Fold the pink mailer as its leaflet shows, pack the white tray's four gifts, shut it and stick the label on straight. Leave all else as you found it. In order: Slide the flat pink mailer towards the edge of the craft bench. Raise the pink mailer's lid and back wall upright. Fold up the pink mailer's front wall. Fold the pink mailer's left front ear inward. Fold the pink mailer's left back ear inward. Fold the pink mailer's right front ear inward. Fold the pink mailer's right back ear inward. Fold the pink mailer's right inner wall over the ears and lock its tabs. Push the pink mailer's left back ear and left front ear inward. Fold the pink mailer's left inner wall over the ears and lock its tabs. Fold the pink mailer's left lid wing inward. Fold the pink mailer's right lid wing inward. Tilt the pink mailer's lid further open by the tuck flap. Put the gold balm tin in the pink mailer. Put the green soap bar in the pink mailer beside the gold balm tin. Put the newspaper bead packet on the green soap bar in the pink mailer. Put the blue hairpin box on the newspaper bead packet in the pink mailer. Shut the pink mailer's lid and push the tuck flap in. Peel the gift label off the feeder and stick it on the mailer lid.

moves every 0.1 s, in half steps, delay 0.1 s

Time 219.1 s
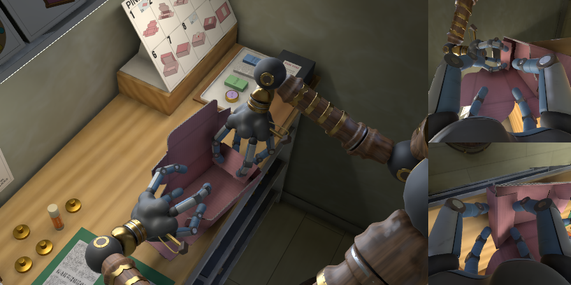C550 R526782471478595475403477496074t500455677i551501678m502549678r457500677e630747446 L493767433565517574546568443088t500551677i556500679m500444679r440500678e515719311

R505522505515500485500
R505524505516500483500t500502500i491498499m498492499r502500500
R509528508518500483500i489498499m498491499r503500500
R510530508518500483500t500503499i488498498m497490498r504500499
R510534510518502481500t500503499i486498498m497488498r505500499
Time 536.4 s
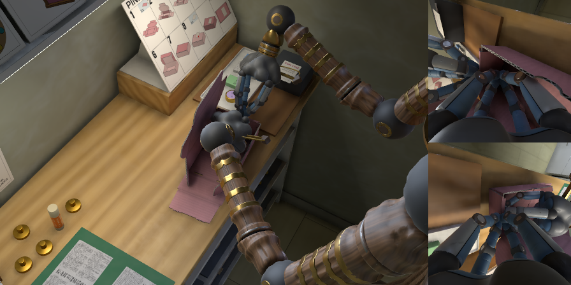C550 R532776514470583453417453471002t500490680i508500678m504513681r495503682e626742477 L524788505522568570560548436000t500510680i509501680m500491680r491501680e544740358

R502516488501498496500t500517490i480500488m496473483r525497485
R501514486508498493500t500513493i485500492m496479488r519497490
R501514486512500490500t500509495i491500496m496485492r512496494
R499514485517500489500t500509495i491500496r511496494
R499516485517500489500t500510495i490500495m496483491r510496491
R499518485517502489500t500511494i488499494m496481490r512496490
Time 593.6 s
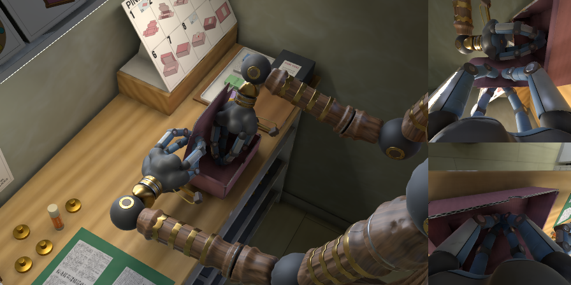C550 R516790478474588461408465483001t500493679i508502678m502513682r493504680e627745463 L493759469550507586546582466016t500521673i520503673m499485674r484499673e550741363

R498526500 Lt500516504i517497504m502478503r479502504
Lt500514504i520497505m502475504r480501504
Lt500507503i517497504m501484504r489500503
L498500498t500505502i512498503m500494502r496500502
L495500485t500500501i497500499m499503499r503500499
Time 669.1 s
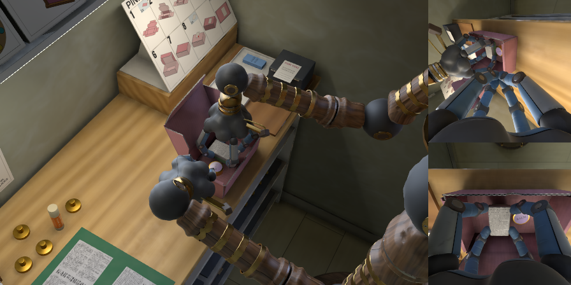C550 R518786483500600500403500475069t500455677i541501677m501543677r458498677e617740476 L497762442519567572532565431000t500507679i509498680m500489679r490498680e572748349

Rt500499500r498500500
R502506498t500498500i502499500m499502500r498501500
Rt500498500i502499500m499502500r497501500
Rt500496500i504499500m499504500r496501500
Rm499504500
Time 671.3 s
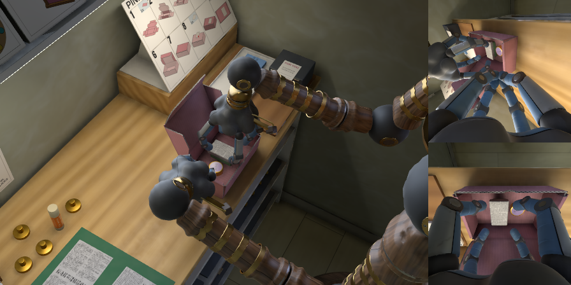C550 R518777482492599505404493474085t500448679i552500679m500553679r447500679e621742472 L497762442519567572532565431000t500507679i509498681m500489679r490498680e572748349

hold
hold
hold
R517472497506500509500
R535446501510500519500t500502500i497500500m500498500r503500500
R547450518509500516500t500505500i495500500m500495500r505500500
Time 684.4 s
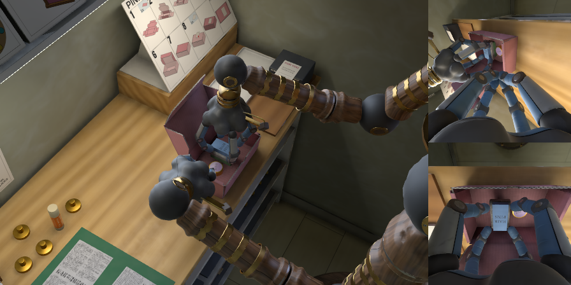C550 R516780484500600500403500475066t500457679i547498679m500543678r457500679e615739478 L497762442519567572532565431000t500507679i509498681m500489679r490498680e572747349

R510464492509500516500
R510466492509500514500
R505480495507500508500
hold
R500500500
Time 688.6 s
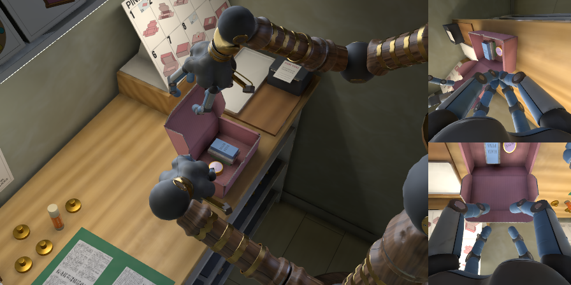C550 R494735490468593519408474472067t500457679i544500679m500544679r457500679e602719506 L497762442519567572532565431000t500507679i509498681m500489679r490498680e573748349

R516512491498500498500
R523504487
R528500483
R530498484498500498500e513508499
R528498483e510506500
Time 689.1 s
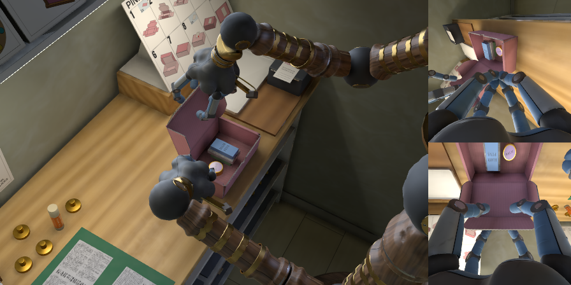C550 R497739488469593518407475472067t500457679i544500679m500544679r457500679e605722504 L497762442519567572532565431000t500507679i509498681m500489679r490498680e573747349

R528498485
R528498483
R530500484498500498500
R530500484m500499499
R530502484
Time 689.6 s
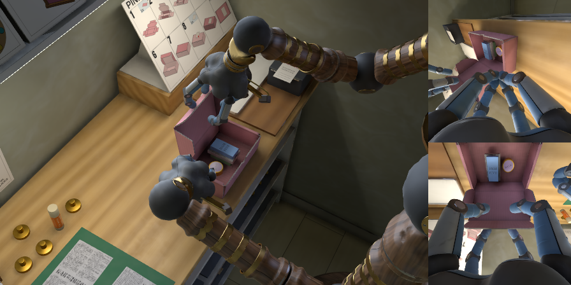C550 R505739484470594517407476472067t500457679i544500679m500544679r457500679e609725502 L497762442519567572532565431000t500507679i509498681m500489679r490498680e572748349

R528504481
R528506483
R528506483
R528508483
R524508485e515508495
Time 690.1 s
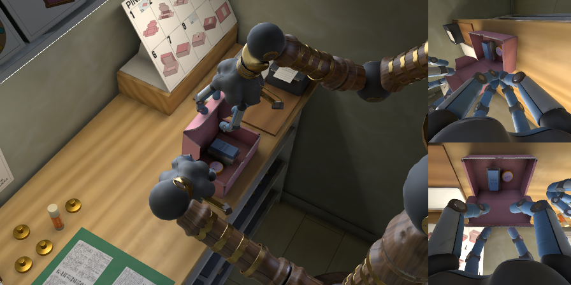C550 R512740479470594517407476472066t500457679i544500679m500543678r457500679e614730499 L497762442519567572532565431000t500507679i509498681m500489679r490498680e572748349

R514506491
Rm500500501
hold
hold
Rm501500500
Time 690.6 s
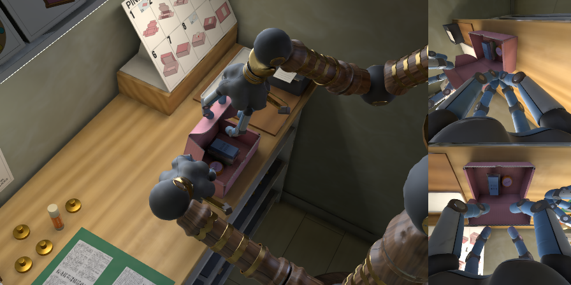C550 R516741477471594517407476472067t500457679i544500679m500543679r457500679e617731498 L497762442519567572532565431000t500507679i509498681m500489679r490498680e572748349

R505500497 L498498500500502502500
R512504492502500500500 L477500503500512508500
R521508488502500502500 L456502507503522515500
R523512487502500502500 L445504507503526517500
R523512488502500502500 L445504509503526517500
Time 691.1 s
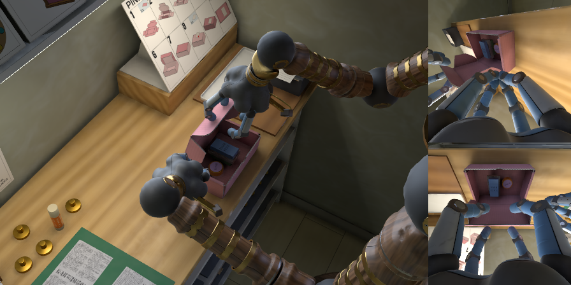C550 R518742476470594518407475472067t500457679i544500679m500544679r457500679e619733496 L492762443521568571522567429000t500507679i509498681m500489679r490498680e567747352

R523512488502500502500m501500499 L452502514503526517500
R523512487502500502500 L461502520502526519500
R521514488503500503500 L470502524502528519500
R519514490503500503500m500499500 L476504526501528516500
R521516490501500504500 L476504528501528515500
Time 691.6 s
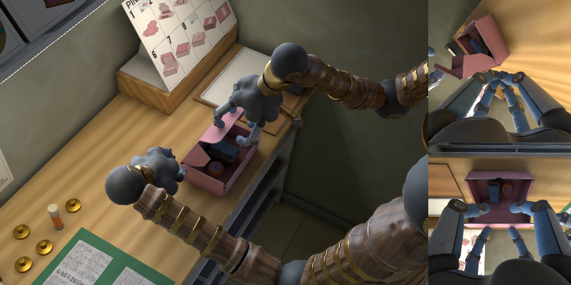C550 R523746473467592520408473472067t500457679i544500679m500544678r457500679e627737490 L479764448528569566492570430000t500507679i509498681m500489679r490498680e551742360

R521518490503500505500 L476504528501528515500
R519518490503500505500 L478504528501528515500
R519518490503500505500 L480504526501528515500
R518520492503500505500 L480506526503528515500
R518520492503500505500 L481506524503526515500
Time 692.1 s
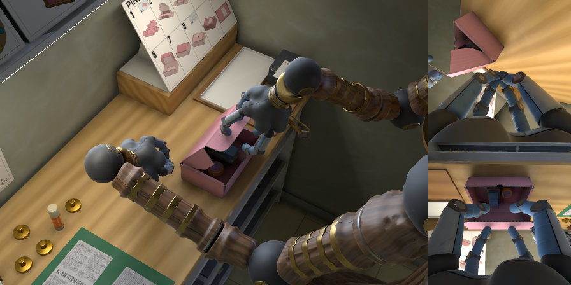C550 R528750471462590522410469471067t500457679i544500679m500543679r457500679e637741485 L472766456537573558464569437000t500507679i509498681m500489679r490498680e537735367

R516520491503500505500 L483506523501526515500
R516520493503500505500e527498508 L487506524501528515500
R511512494m500500501e516500501 L492510527501528515500
L497514532499526512500
L507518542500526510500
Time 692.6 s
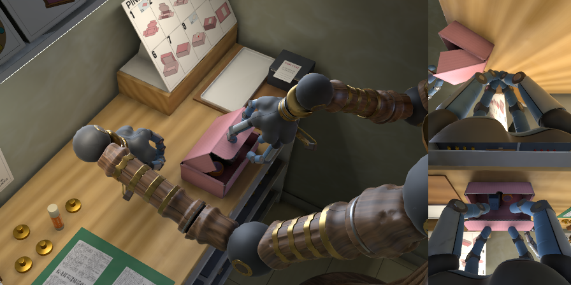C550 R531755469458587525411465470067t500457679i544500679m500544679r457500679e646740488 L468768463542577549440564452000t500507679i509498681m500489679r490498680e527728374

R502502500 L517522553500526510500
L528526559500526510500
R502500500 L533524558498526510500
Rm500499500 L538524551498522508500
L540520543500518508500
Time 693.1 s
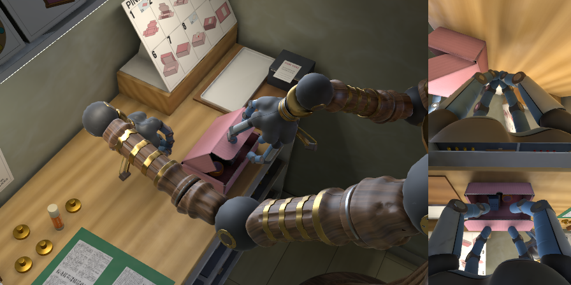C550 R531755469458587524411466470067t500457679i544500679m500543679r457500679e646740488 L473776477547581536424558470000t500507679i509498681m500489679r490498680e521720384

L541518537500514508500
Rm500499499 L544516536499512506500
L546516532499510504500
L547514530499510504500
L531508517
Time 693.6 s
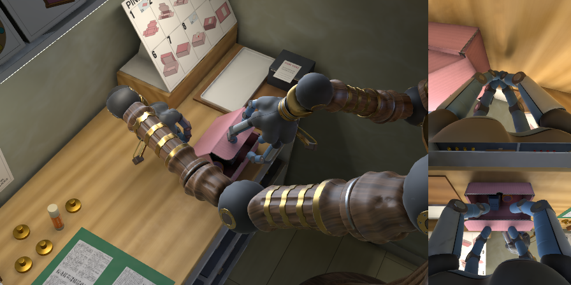C550 R531755469458587525411466470067t500457679i544500679m500543679r457500679e645740488 L485781488547584529417553480000t500507679i509498681m500489679r490498680e523718391

Rm499499500
hold
hold
hold
hold
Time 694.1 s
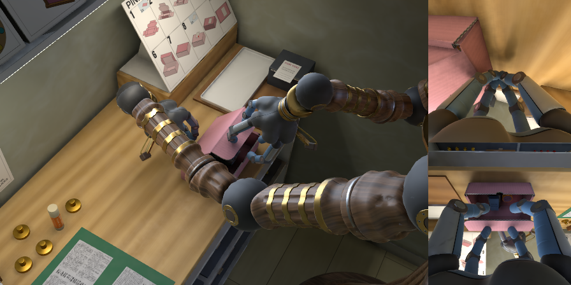C550 R531755469458587525411466470066t500457679i544500679m500543679r457500679e645740488 L488782491547584527416552482000t500507679i509498681m500489679r490498680e524718392

L503496497
hold
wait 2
Rm501500500 L505498497
L507498495
R503506497502500502500r500501500 L508500493
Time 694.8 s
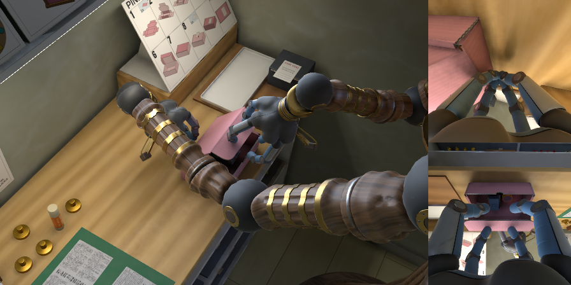C550 R531755469458587525411466470066t500457679i544500679m500543679r457500679e645740488 L489782490547584527416552482000t500507679i509498681m500489679r490498680e525719392

R503512497503500507500 L507500495
R505514497505500507500
R505512497505500507500r499500500
R503512497505500507500m500501501
R503514497505500507500m500502501
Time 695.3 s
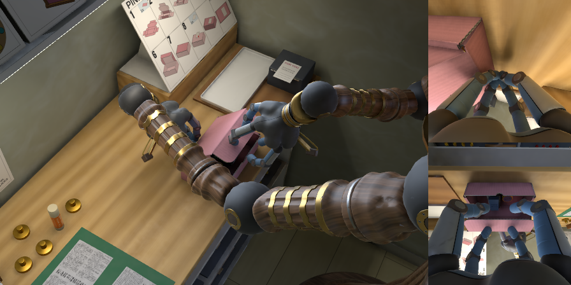C550 R532758469453584527413462469065t500457679i544500679m500542678r457501679e649738493 L490782490547584527416552482000t500507680i509498680m500489679r490498680e526720391

R502514498505500507500
R502514500505500507500
R500514498505500507500
R503514497505500507500m499503502r501500500
R503514497503500505500
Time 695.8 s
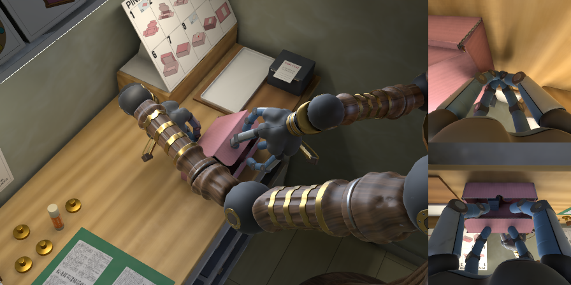C550 R532762468447579531416457467065t500457679i544500679m501542678r456500679e654735498 L490782490547584527416552483000t500507680i509498680m500489679r490498680e525719391

R502514498503500505500
R502514498503500505500
R500514498503500505500m499504501
R500514498503500505500
R502514498503500505500
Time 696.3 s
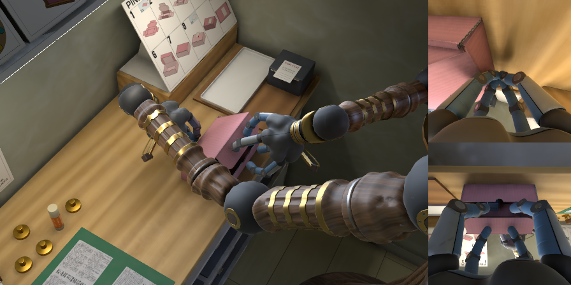C550 R532765468443575533419453465066t500457679i544500679m500542679r457500679e657733501 L490782490547584527416552483000t500507680i509498680m500489679r490499680e525719391

hold
Rr499499500
hold
hold
R496502501
R493504505499502496500e493510484
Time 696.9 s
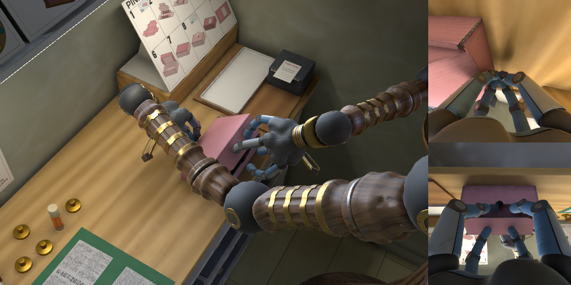C550 R533767468441573534420451464066t500457679i544500679m500543679r457500678e658732503 L490782490547584527416552483000t500507680i509498680m500489679r490499680e525719391

R491504504497502493500m500504502r499500501e492512482
R491504504497500493500m500505502e489510485 L503500497
R491504504r499500501
R491504504499500496500
hold
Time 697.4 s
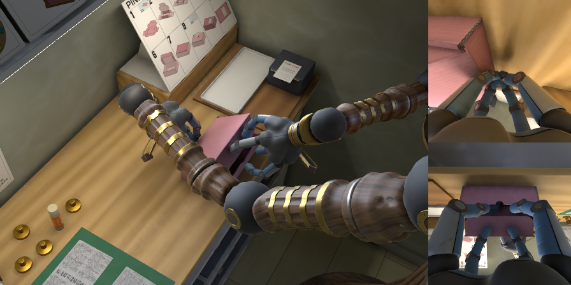C550 R531767469443575533419454465066t500457679i544500679m500542679r458499679e657734501 L490782490547584527416552483000t500507680i509498680m500489679r490499680e525720391

R496502501498502498500m499506502
Rr498501501
hold
Rr497501501
Rm499506502
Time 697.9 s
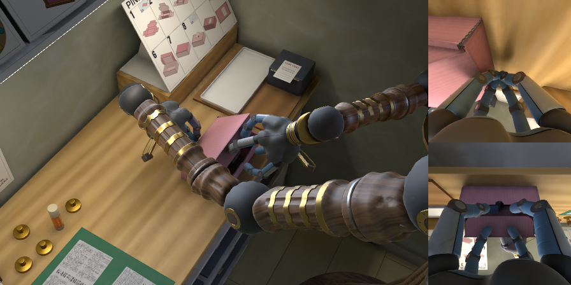C550 R531768469444576532418454466066t500457679i544500679m500543679r457500679e656734500 L490782490547584527416552483000t500507680i509498680m500489679r490499680e525720391

R498504500
R500508498m499506502
R505512497r498500501
R505514495m500506502
R505514495499500496500
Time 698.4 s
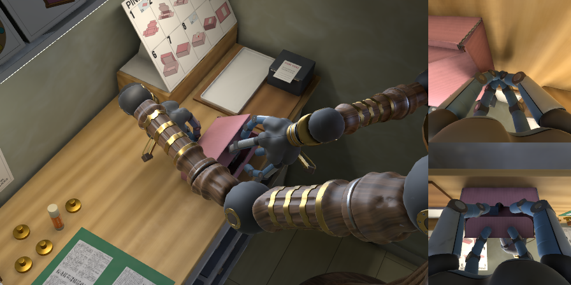C550 R532769469444576532418454466067t500457679i544500679m499544679r456500679e657734500 L490782490547584527416552483000t500507680i509498680m500489679r490499680e525720391

R505514497
R503516497m500503501r501500499
R503516497m501503501
R503516497m501503501
R503516497m500502501
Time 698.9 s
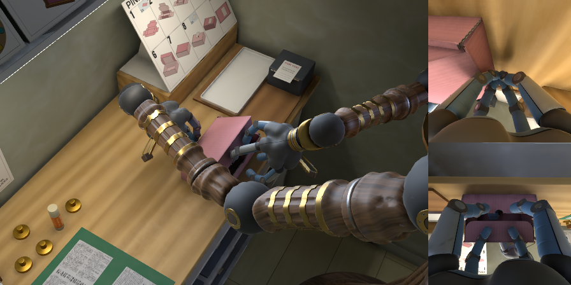C550 R533773468445577532417455466068t500457679i544500679m500545679r456500679e657733501 L490782490547584527416552482000t500507680i509498680m500489679r490499680e525720391

R502516498
R502516498
R502514498m499501501
hold
hold
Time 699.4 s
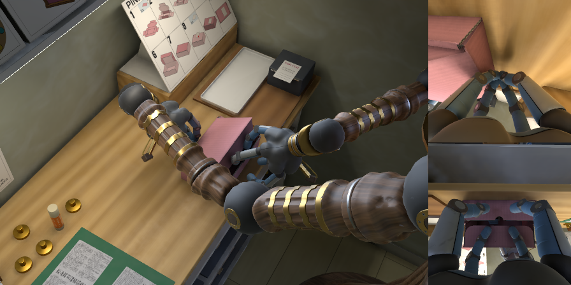C550 R534778467445577532417455466068t500457679i544500679m501545679r456500679e658733502 L490782490547584527416552482000t500507680i509498680m500489679r490499680e525720391

R500500498m499501500 L502498498
L504490499
Rm498500500 L508480500
L509476498
L509474496
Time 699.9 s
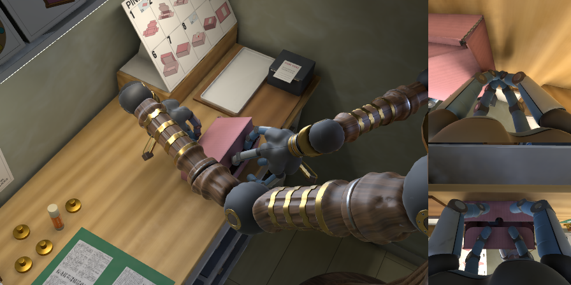C550 R534778467445577532417455466067t500457679i544500679m501544679r457500679e658733502 L490781490547584527416552483000t500507680i509498680m500489679r490499680e526720391

L508476493
Rm501500500 L508476493
L512478490
L517482489
L519484490
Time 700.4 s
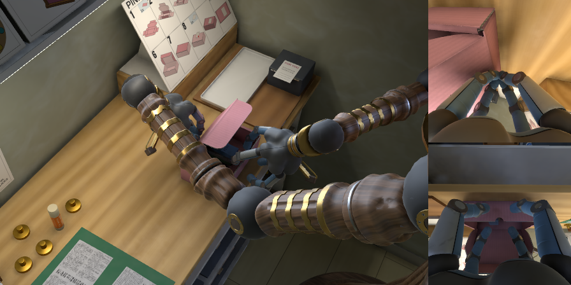C550 R534778467445577532417456466067t500457679i544500679m500544679r457500679e658733501 L493774489546584528416552482000t500507680i509498680m500489679r490499680e527722389

L521486488
L521488488
L519488488
L521490488
L521490488
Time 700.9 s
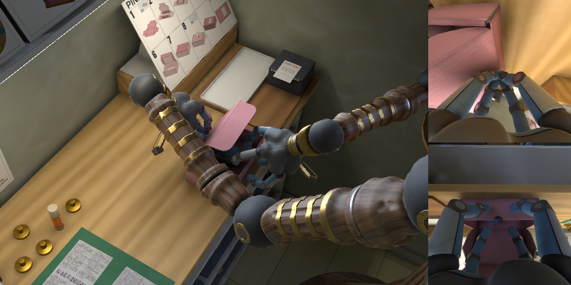C550 R534778467445577532417455466067t500457679i544500679m500544679r457500679e658733501 L498771486546584528416552482000t500507680i509498681m500489679r490499680e531726386

L521490488
L519492488
L512494490
hold
Ri499500500
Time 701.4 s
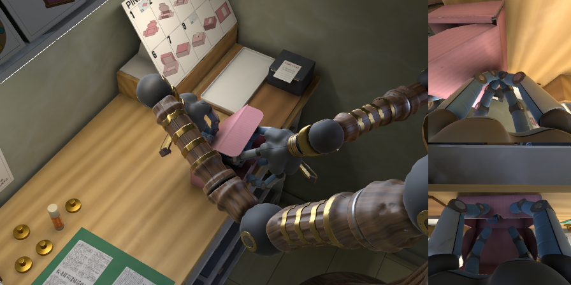C550 R534778467445578532417456466067t500457679i544500679m500544679r457500679e658733501 L502769484546584528416552482000t500507680i509498680m500489679r490499680e534729384

hold
L500498500
L491496504
L481494510
L475494511
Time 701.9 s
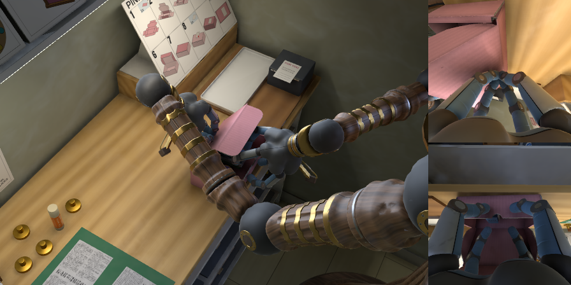C550 R534778467445578532417456466067t500457679i544500679m500544679r457500679e658733501 L502769484547584527416552482000t500507680i509498681m500489679r490498680e533728385

Ri498500500 L475496511
L475500511
R500498498i498501500 L475504511
R498498500 L475508511
R493498503i499501500 L478512510
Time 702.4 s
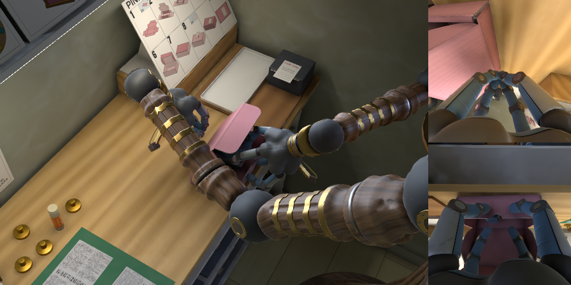C550 R534778467445578532417456466067t500457679i543500679m500544679r457500679e658733501 L495769488547584527417552483000t500507680i509498681m500489679r490498680e528722389

R491500504 L485516505
R491500504 L489520502
R491498504500500500500e496506489 L492524498
R491498504 L495526497
R491498504 L498526498
